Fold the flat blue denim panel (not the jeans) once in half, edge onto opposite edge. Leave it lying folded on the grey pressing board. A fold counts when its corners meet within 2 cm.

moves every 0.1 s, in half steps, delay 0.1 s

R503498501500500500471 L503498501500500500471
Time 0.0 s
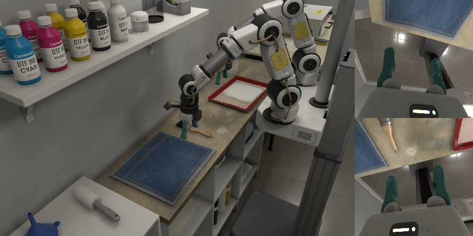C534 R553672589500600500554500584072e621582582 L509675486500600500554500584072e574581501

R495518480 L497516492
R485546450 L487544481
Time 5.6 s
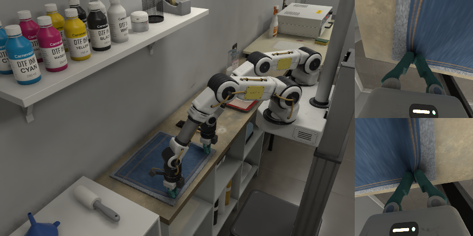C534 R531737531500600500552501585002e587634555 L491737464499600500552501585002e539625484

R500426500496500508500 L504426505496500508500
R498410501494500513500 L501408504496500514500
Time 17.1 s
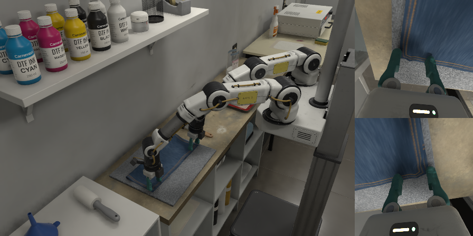C534 R516733541491600504557502582048e585638558 L471733478500600500558500582048e535633492

R506406500491500499500 L504404501499500503500
R504404501491500499500 L504404501
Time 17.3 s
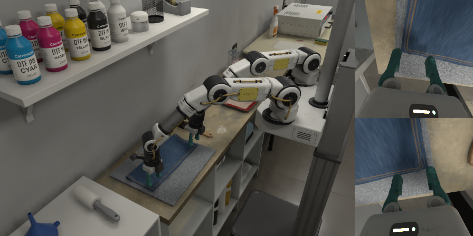C534 R516725541491600501557505582048e586630560 L471725478499600500558501582048e536626492

R503426501 L503428501
R502462499497500499500 L503462501
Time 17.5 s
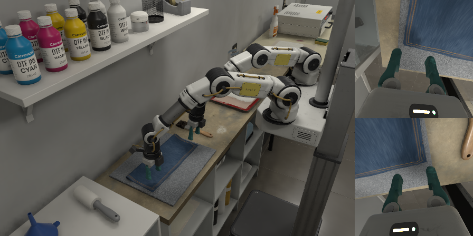C534 R516716541491600498557507582048e587624561 L471716478498600499557502582048e538620493

hold
L502498499500500500500
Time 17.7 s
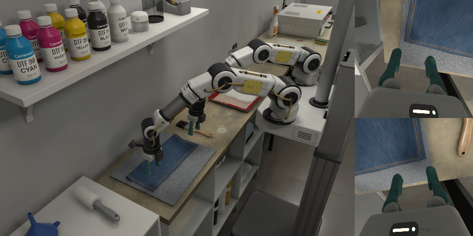C534 R516714541491600498557507582048e587624561 L471714478498600499558501582048e538620493

hold
hold
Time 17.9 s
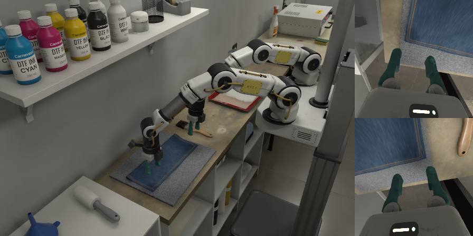C534 R516714541492600498557507582048e587624561 L471714478498600499558501582048e538620493

hold
hold
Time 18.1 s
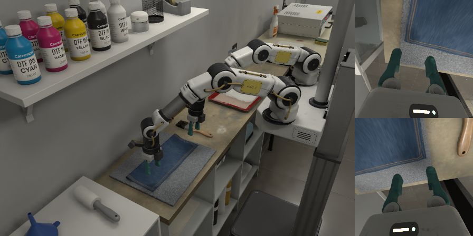C534 R516714541492600498557507582048e587624561 L471714478498600499558502582048e538620493

R503498501
hold
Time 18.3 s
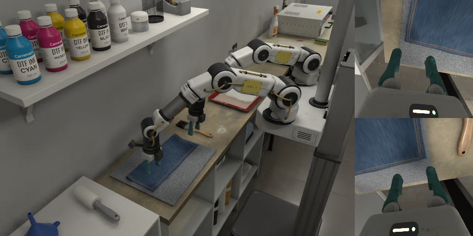C534 R516714541492600498557507582048e587624561 L471714478498600499558501582048e538620493

hold
hold
